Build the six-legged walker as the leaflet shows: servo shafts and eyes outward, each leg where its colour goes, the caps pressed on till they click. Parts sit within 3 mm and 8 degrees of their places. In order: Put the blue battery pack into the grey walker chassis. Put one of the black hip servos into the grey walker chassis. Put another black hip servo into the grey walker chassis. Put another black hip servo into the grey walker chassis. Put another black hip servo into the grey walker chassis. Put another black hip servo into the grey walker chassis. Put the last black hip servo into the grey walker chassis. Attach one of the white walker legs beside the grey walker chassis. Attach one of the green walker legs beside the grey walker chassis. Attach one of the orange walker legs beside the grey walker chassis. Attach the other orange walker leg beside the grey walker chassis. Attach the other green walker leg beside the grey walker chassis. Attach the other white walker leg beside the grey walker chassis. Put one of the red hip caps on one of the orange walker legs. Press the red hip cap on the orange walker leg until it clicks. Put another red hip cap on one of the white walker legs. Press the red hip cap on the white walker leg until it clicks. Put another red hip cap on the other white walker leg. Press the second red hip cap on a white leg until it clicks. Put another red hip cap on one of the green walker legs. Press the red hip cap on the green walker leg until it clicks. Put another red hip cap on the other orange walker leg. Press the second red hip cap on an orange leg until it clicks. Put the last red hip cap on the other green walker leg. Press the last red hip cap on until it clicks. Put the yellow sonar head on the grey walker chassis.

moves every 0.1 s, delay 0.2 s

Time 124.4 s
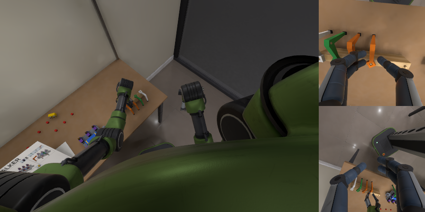C568 R536673328502599487487488402025t500478646i512521647m488521647e558650243 L439726346503600504434505425024t500521646i512479647m488480647e446646274

L500512499
L500510499500500500500t500495500i500505500m500504500
L500508499t500494500i500506500m500505500
L500505499t500494500i500506500m500505500
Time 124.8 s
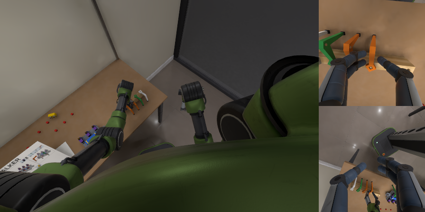C568 R536673328502599487487488402025t500478646i512521647m488521647e558650243 L439730346504600504434506425020t500519646i512481647m488481647e446645275

L500503499t500494500i500506500m500505500
Lt500494500i500506500m500505500
Lt500494500i500506500m500505500
Lt500498499i500502499m500501499
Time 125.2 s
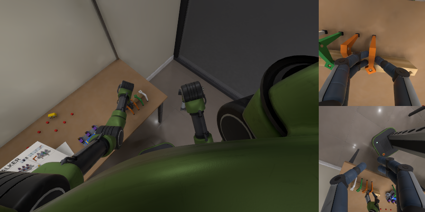C568 R536673328502599487487488402025t500478646i512521647m488521647e558650243 L439732346504600504434505425009t500513646i512487647m488486647e446645276

Lt500495498i500504498m500503499
Lt500492496i500507497m500505498
L500497499t500490495i500508496m500507497
L500494499i500508497
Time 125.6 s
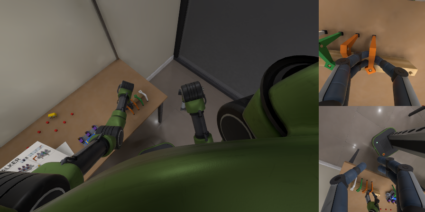C568 R536673328502599487487488402025t500478646i512521647m488521647e558650243 L439732346504600504434505425008t500512646i512487647m488487647e446645276

L500489499t500491496i500509497m500507497
L500485499
L500480499
L499476498500501500500
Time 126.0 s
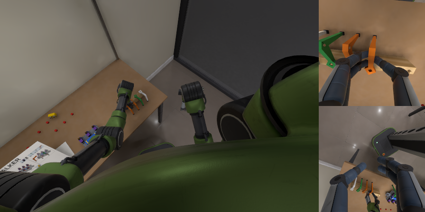C568 R536673328502599487487488402025t500478646i512521647m488521647e558650243 L439728346504600504434506425007t500512645i512487647m488487646e446645274

L495473498503504499500
L488472495506509497500
L474471484506512496500
L460471472505514496500
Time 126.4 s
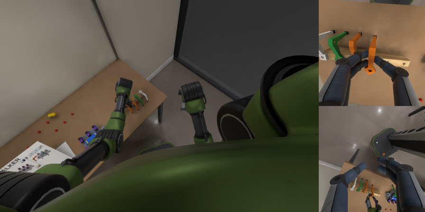C568 R536673328502599487487488402025t500478646i512521647m488521647e558650243 L438720345505600507431508428007t500512645i512488647m488487646e445648269

L449473458502513497500
L443477449499512498500
L441480443497511499500
L441482441496510500500
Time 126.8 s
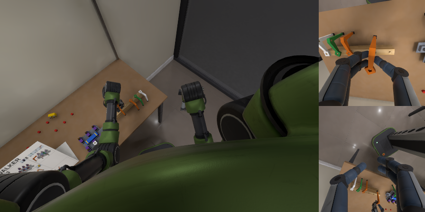C568 R536673328502599487487488402025t500478646i512521647m488521647e558650244 L420710331512599509420515442007t500512645i512487647m488487646e442653253

L442484440495510500500
L442487439495509501500
L443490437495509501500
L445494434495509501500
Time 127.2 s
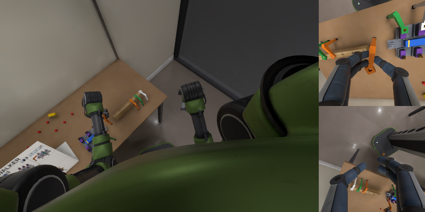C568 R536673328502599487487488402025t500478646i512521647m488521647e558650244 L400704311513599503414513451007t500512645i512487647m488487646e442654240

L450500431495509501500
L456507429496509501500
L466517426498508502500
L477525425500508503500
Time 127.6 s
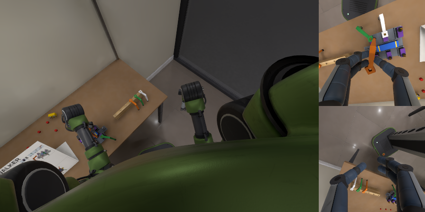C568 R536673328502599487487488402025t500478646i512521647m488521647e559650244 L385704290513599497410511459007t500512645i512488647m488487646e447655231

L489532432502507505500
L497535443504507506500
L502535459505506506500
L504532473504504505500
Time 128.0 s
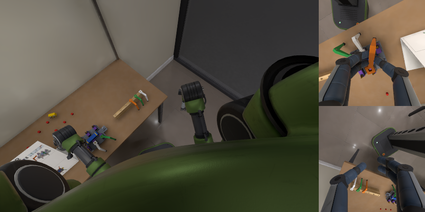C568 R536673328502599487487488402025t500478646i512521647m488521647e558650244 L379715265509600499406508468007t500512645i512488647m488487646e460653223

L503527487503503503500
L501521495
L500515498
L500511499
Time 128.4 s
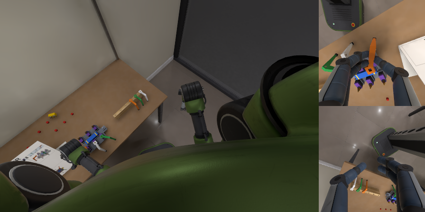C568 R536673328502599487487488402025t500478646i512521647m488521647e558650244 L380723260506600502404506472007t500512645i512488647m488487646e467651221

hold
L501503500
L501501500
hold
